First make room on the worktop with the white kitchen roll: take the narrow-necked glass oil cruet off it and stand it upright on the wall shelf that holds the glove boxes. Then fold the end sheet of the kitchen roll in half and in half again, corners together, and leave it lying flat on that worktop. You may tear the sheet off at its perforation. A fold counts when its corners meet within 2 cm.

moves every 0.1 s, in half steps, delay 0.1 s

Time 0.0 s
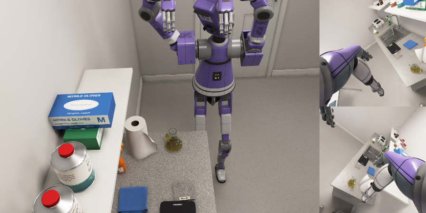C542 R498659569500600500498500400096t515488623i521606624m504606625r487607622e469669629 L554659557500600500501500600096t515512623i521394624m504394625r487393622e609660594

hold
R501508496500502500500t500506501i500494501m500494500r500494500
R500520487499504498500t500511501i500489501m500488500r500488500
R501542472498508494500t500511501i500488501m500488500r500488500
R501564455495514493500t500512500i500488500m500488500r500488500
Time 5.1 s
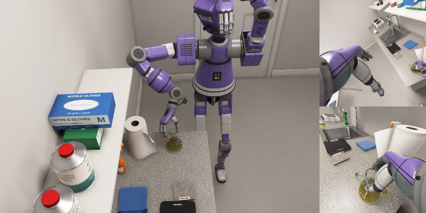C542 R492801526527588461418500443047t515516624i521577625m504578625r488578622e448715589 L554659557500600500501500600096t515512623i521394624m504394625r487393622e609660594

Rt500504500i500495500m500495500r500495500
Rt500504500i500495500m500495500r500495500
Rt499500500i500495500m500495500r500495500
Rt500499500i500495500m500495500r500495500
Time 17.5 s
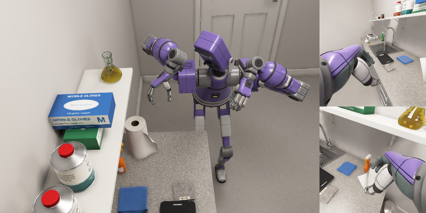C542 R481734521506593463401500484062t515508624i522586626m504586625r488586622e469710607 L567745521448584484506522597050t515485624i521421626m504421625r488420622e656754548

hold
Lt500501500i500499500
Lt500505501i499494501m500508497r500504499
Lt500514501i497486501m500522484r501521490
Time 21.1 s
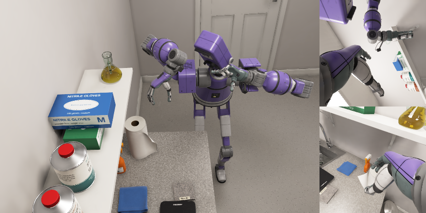C542 R481734520506593463401500484062t515508624i522586626m504586625r488586622e469709607 L552710514442498418563562454072t515513623i515394624m506456574r490460566e663754554

L504580452625494529500e499488503
L508586463616488528500e496488501
L508590476609484525500e499488503
L512592485601480521500e496490501
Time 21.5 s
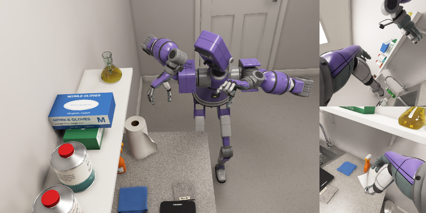C542 R481734521506593463401500484062t515508624i522586626m504586625r488586622e469709607 L553730507442552437547584527072t515513623i515394624m506456574r490460566e663752554

L513586495588478515500e496490501
L513580502581478511500e496488501
L513570508569478509500e496492499
L513560512558478507500e498492501
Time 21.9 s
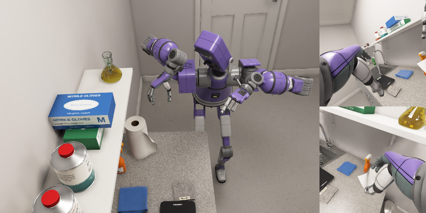C542 R481734521506593463401500484062t515508624i522586626m504586625r488586622e469710607 L556748508443575467530557576072t515513623i515394624m506456574r490460566e663751554

L514550514548480504500e499490503
L511538513537486502500
L508528510528490501500
L506516504517492500500
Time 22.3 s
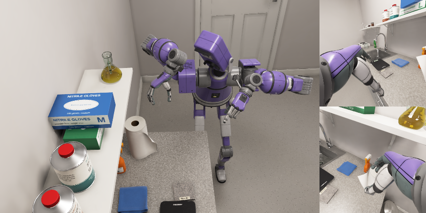C542 R481734521506593463401500484062t515508624i522586626m504586625r488586622e469709607 L559757511443581483519533593072t515513623i515394624m506456574r490460566e662750554

L503506501
hold
hold
R491506505500506500500e490508495 L486502497503502501500t500499500i500501500
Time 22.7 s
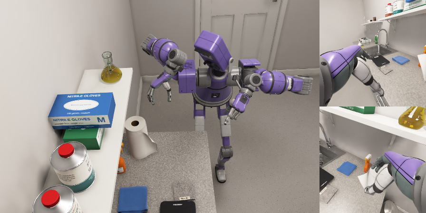C542 R481734521506593463401500484062t515508624i522586626m504586625r488586622e469709607 L559758511444581485517530594072t515513623i515394624m506456574r490460566e662750554

R479516514502512499500 L468506493503504503500t500494502i500506502
R458530526503522497500 L438512486506508504500t500488502i500511502
R443540537503530497500 L415516482511510507500t500485501i500515501e437498455
R435546543503534497500 L401518480513510508500i500512500e425500450
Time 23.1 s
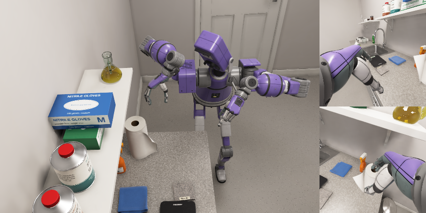C542 R473740526502593463400502499062t515508624i522586626m504586625r488586622e464713609 L547760509441580492521525594055t515501625i515406626m506456574r490460566e653749547

R435548543503536497500t500501500i499499500m500499500r500499500 L397518480512510510500t500492499i500509499e417506451
R438548535504538499500t501505500i499498500 L394518478510512511500t500490500i500511500e416512456
R441550525503538503500t500501500i500499500 L394520476512512510500i500507500e414514461
R448550514503538508500t500506500i500498500m500498500 L396520476512512510500t500494500i500504500m500500499r500500499
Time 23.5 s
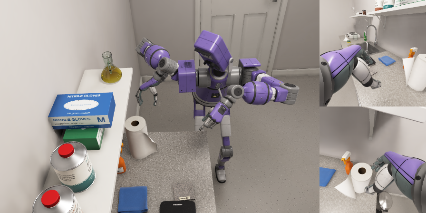C542 R459750533493594466403502526059t515511624i521584626m504585625r488585622e459717611 L525764505435576505528518594036t515489625i515419625m506456574r490460566e636751538

R452550509503536509500t500498500i500500499m500499500 L396520478512510510500t500500499i500502500m500501500r501500500
R455550505503536509500 L394520476512510510500t500498500i500504500m500501500r501500500
R456546503501534510500i500501500 L392520477512512510500t500497500m500500501r500500501e403526484
R465538502501528508500 L394520476512512510500t500496500r499500500e397524490
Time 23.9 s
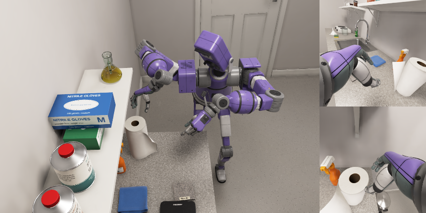C542 R449761535478593471414496550059t515510624i521584625m504584625r488585622e459718607 L502768501431570518536511593032t515486624i515423625m506457574r491460566e615756533

R475526502499520504500 L398520477510510511500t500498500i500502500m500499500e395524497
R485514501501512502500e499500492 L399518479510510511500t500494499i500507499m500500498r500500498e395512508
Re498502494 L406518481512510509500t500499500i500501500m500500499r501500500e398502518
L431510484507506508500t500499500i500499500e420498520
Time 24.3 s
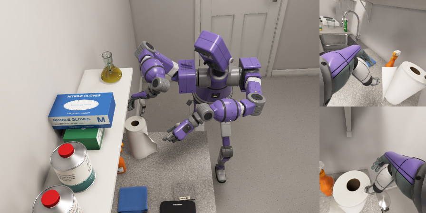C542 R445764535474593474419494558060t515510624i521585626m504584625r488585622e459718604 L481772497429564530543505590025t515482624i515427625m506457573r490460565e593759534

L458506490504502505500m500500501r500500501e448496516
R503500501 L483502493e477498508
L495500498i500499500e492498503
Le503498501
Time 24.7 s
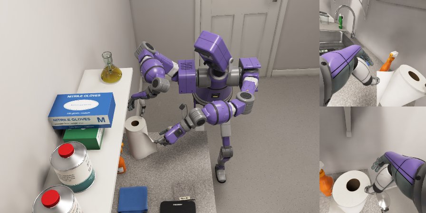C542 R445764535474593473419494558060t515510624i521585626m504584625r488585622e459718605 L475772495428562532544504590027t515483624i515424625m506457574r490460566e586759536

hold
R497500499 Lt500497500i500502500
R492500494498502501500 L498502501
R483502489500506500500 L492506503t500493499i500507499m500500498r500500498
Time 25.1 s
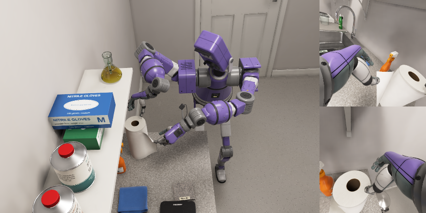C542 R445764535474593473419494559060t515510624i521585626m504584625r488585622e459718604 L475773495428562532543504590025t515481624i515425625m506457574r490460566e586759536

R469506479500512500500 L485512505t500501500i500499500m500500501r499500500
R458510472500516500500 L482516509t500496500i500504500m500500499r500500499
R458518472500516500500 L480518509t500501501i500500501m500500501r500500501
R469526479501512502500 L478518510t500498500i500503500
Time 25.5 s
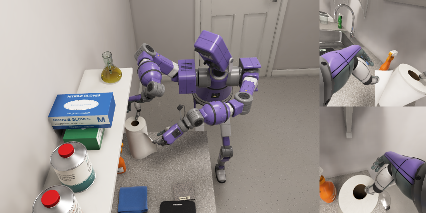C542 R437766530472593476425494566060t515510624i521585626m504584625r488585622e459719598 L472776497428562532544504590020t515478624i515428625m506457573r490460565e583760537

R483538489499508503500 L476518511t500501500i500499500
R495542498 L478518510
R500540500 L477520513i500499500
R500532500 L480518509
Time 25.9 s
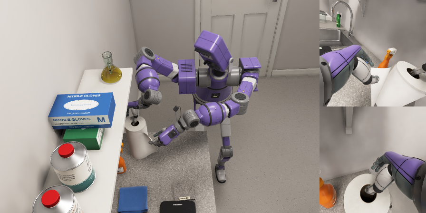C542 R435775529470592477428493569060t515510624i521585626m504584625r488585622e458722594 L467780499428562532544504590021t515478624i515427625m506457574r490460566e579762539

R500520500 L486512507
L491508503
hold
hold
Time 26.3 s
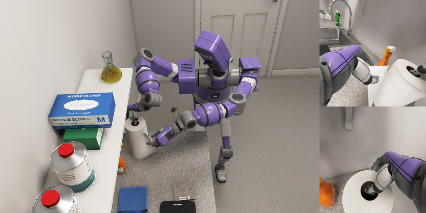C542 R435777529470592477428493569060t515510624i521585626m504584625r488585622e457722594 L464782500428562532544504590021t515478624i515427625m506457574r490460566e577764539

hold
Rt500505500i500495500m500495500r500495500 Lt500495500i500504500
hold
Rt500505500i500495500m500495500r500495500 Li500505500
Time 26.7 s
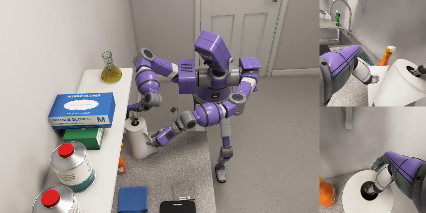C542 R435777529470592477428493569053t515512625i521581626m504580625r488582622e457722594 L464782500428562532544504590017t515475624i515430625m506457574r490460566e577764539

Rt500499500i500495500m500495500r500495500 Lt500496500i500505500
Rt500499500i500495500m500495500r500495500 Li500505500
Ri500495500m500495500r500495500 Lt500497500i500505500
Ri500494500m500495500r500494500 Lt500496500i500505500
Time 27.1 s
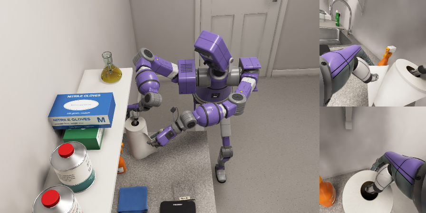C542 R435777529470592477428493569048t515512625i521575626m504574625r488576622e457722594 L464782500428562532544504590010t515471624i516436625m506457574r490460566e577764539

Ri500494500m500495500r500494500 Li500505500
Ri500494500m500495500r500494500 Lt500496500i500505500
Ri500494500m500495500r500494500 Lt500496500i501505500
Ri500494500m500495500r500494500 Lt500496500i501505500
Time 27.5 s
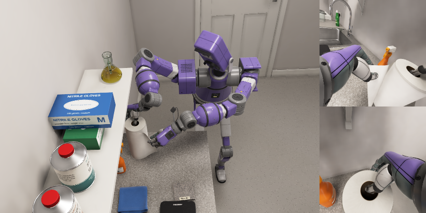C542 R435777529470592477428493569041t515512625i521568626m504568625r488568622e457722594 L464782500428562532544504590003t515467624i516442626m506457574r490460566e577764539

Ri500494500m500495500r500494500 Lt500496500i501505500
Ri500494500m500495500r500494500 Lt499496500i500505500
Ri500494500m500495500r500494500 Lt499496500i500505499
Ri500494500m500495500r500494500 Lt500496500i501506499
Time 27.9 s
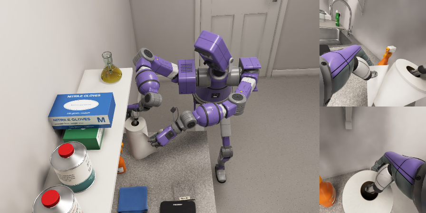C542 R435777529470592477428493569035t515512625i521560626m504562625r488561622e457722594 L464782500428562532544504590000t515462624i516447626m506457574r490460566e577764539

Ri500494500m500495500r500494500 Lt500495500i501505499
Ri500493500m500494500r500494499 Lt500495500
Ri500492499m500494499r500494499 Lt500493499
Ri500491498m500493499r500494500 Lt500494498
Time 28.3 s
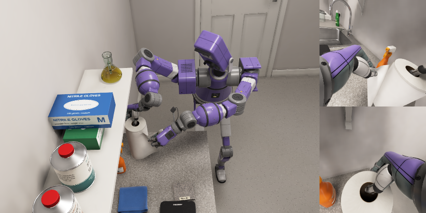C542 R435777529470592477428493569032t515509625i521555627m504558626r488553621e457722594 L464782500428562532544504590000t515461626i517448626m506457574r490460566e577764539

Ri500491498m500493499 Lt501490497i501510497m500500498r500500498
Ri500494498m500493499r500495500 Lt501486495i502514495m500500497r500500497
Ri499497499m500493499 Lt501485495m500500497
Rm500493499 L500500500m500500497r500500497
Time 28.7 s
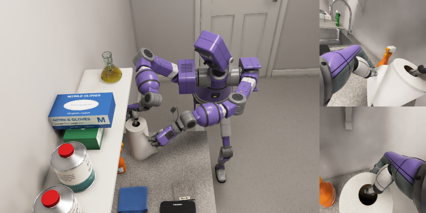C542 R435777529470592477428494569032t515505624i521550626m503553626r488548622e457722594 L464782500428562532544504590000t515462625i517449626m506457571r490460563e577764539

Rt501519499i499492497m501496498 Lm500500497r500500497
Rt502536495i498483493m501492495 Lm500500497
R499502498t504552487i497475487m502487492 Lm500500497r500500497
Rt505556483i496473485m502484491 Lm500500497
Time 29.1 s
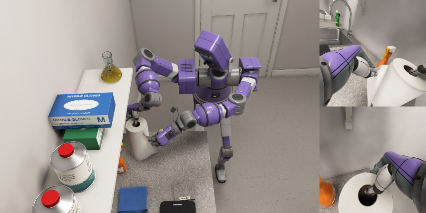C542 R435777529470592477428494569030t515506624i522549625m504552626r487547622e457722594 L464782500428562532544504590000t515462625i517449626m506456568r490460560e577763539

Lm500500497r500499497
Rt505556482m500482491 Lm500500497
Rt506556482m502481491 Lr500499498
Lm500499498r500499499
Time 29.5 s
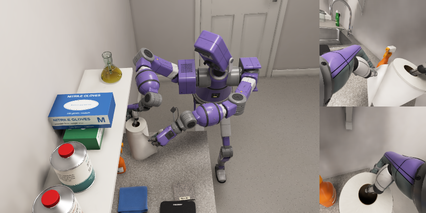C542 R435777528470592477428494569028t514509624i522551626m503552627r487548622e457722594 L464782500428562532544504590000t515462625i517449626m506456564r490459557e577763539

Rt506557481 Lr500499499
Lm500499499r500499499
Lr500499499
Rm501480489
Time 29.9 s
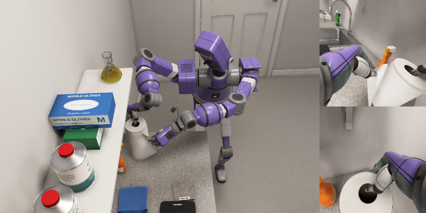C542 R435777528470593477428493569028t514510624i522552626m505553628r487549623e457722594 L464782500428562532544504590000t514461625i517448626m506455563r490457556e577763539

Rt506556480
hold
hold
hold
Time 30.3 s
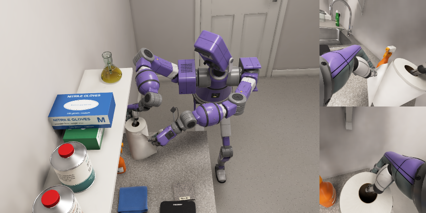C542 R435777528470592477428493569028t514510624i522552626m503553628r487549623e457722594 L464782500428562532544504590000t514461625i517448626m506455563r490457556e577763539

hold
hold
hold
hold
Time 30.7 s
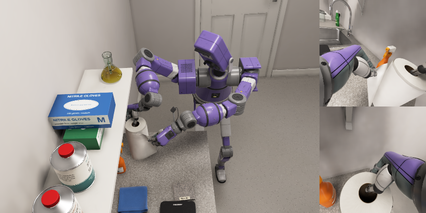C542 R435777528470592477428493569028t514510624i522552626m503553628r487549623e457722594 L464782500428562532544504590000t513461625i516448626m506455563r490457556e577763539

hold
hold
hold
R497502499499492498500 L501500497
R496502495500484500500 L504498494500498500500
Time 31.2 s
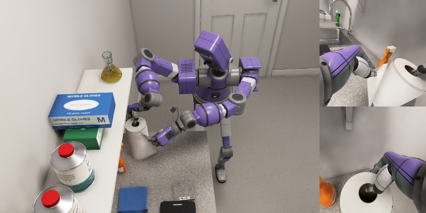C542 R435777528470593477426493567028t514510624i522552626m503553628r487549623e457723595 L465782500428562532544504590000t514461625i516448626m506455563r490457556e577764539

R490502491500472500500 L509496488500494500500
R487502488500460500500 L512496485500492500500
R484502485499452498500 L514496485500490500500e517482494
R486502484500452500500 L517496488500490500500e522478496
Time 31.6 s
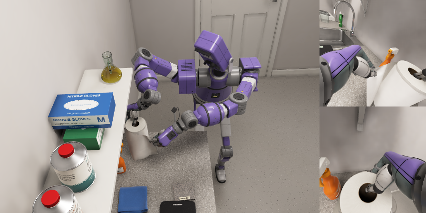C542 R433777526477593470412493546027t514510624i522552626m503553628r487549623e453726602 L467781497426562528539504592000t513461625i516448626m506455563r490457556e579761539

R487502481500450500500 L519494493500488500500e523474494
R489502483500450500500 L523494500500486500500e533478492
R491502482500452500500 L526494508500486500500e535474492
R493502481499452498500 L528496513500486500500e537480491
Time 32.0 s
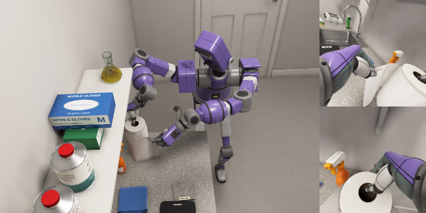C542 R431777522489593464401493512027t514511624i522553626m503553628r487549623e447734610 L471780497424562521530505595000t513461625i516448626m506455563r490457556e586756537

R496502478499450498500 L530494519500482500500e535488490
R498502477498450501500 L530494523500480500500
R499502479498450501500 L528494526500480500500
R501502480499450498500 L525494529502480499500
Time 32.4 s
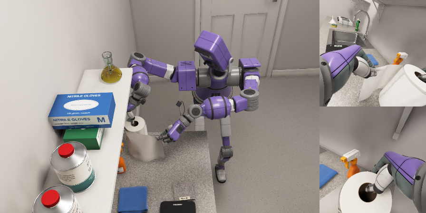C542 R431777517503593463403493475027t514511624i522553626m503554628r487549623e443743616 L478778501422562510516505599000t513461625i516448626m506455563r490457556e593753536

R503502480499452498500t506553483i496471485m502481489 L524496532502480499500
R505502479500452500500t505546488i496475488m502483491 L524496532500480500500
R509502478500450500500t505550485i496473486m502482490 L524496536500478500500
R510502480500450500500t506554482i495470485m501480489 L521498541502476499500e496478508
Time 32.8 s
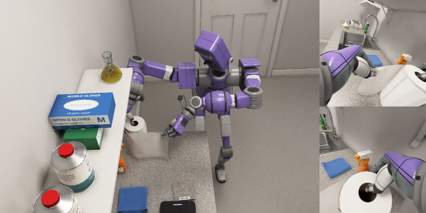C542 R433777513516593466418494443028t514511624i523553627m504554628r487549623e440749618 L483777508421561498501505600000t513461625i517448626m506455563r490457556e596750536

R513502483499450498500t506555481i495469484 L517500543501476497500e491472512
R515502482499450498500 L516500545499478498500
R515502484500450500500 L514500546499476498500
R516502486500452500500 L512500545502476499500
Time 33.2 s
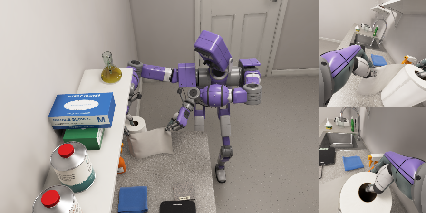C542 R436777510527593474444493417028t514511624i522553626m504554629r487549623e438757615 L487777517423561484484505599000t513461625i517448626m506455563r490457556e594745538

R517502488500454500500 L508502546502478499500
R516502490500456500500t506552483i496471485 L504502545499478498500e462480520
R516502492500458500500t505548486i496474487m501482490 L502502546499478498500e456480524
R516502492500458500500t505550485i496473487m501481490 L502502546502478499500e454484525
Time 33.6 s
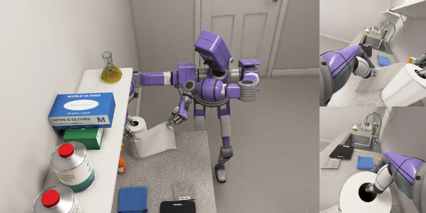C542 R440777508534593484473493404028t514511624i522553627m504554629r487549623e437773603 L489777526426561471468505594000t512462625i517449626m506455563r490457556e586742542

R518502491502462499500t506553482i496470485m501480489 L502502540502480499500
R513502493502472499500t506555480i495469483m500479488 L501500527500486500500
R508502497500486500500i495469484 L501502515
hold
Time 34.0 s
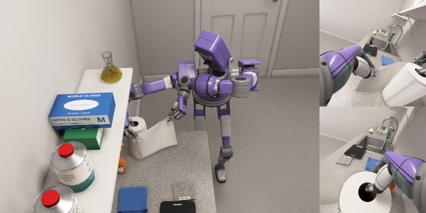C542 R443777507537593491494493400028t514511624i522553627m504554629r487549623e439779593 L489777532429561464458505591000t512462625i517449626m506455563r490457556e580740545

hold
hold
hold
hold
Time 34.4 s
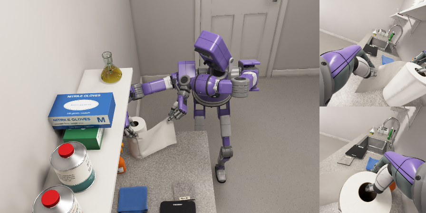C542 R443777507537593491494493400028t514511624i522553627m504554629r487549623e439779593 L489777532429561464458505591000t513462625i517449626m506455563r490457556e580740545

hold
hold
hold
hold
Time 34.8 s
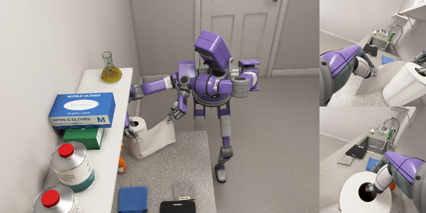C542 R443777507537593491494493400028t514511624i522553627m504554629r487549623e439779593 L489777532429561465458505591000t513462625i517449626m506455563r490457556e580740545

hold
hold
hold
hold
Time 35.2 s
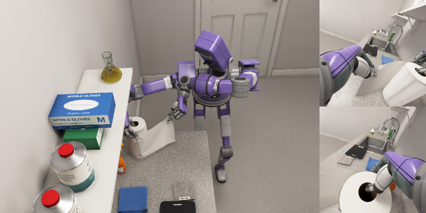C542 R443777507537593491494493400028t514511624i522553627m504554629r487549623e439779593 L489777532429561465458505591000t513462625i517449626m506455563r490457556e580740545

hold
hold
L501500497
L506502492504498501500
L514504480510498505500
